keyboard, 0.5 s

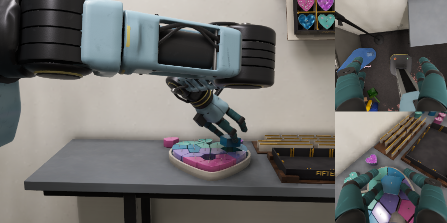R 167 262 935, 59 71 39, 56 0 -83, 51, tips 19 -33 131, 19 33 131, -19 27 131, -19 -27 132. L -517 -17 790, 4 98 19, 98 0 -19, 112, tips 19 66 131, 19 -66 131, -19 -66 131, -19 66 131. Base. Camera 1197, 0 22 98, 100 1 0

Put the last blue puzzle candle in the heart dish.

R> r1
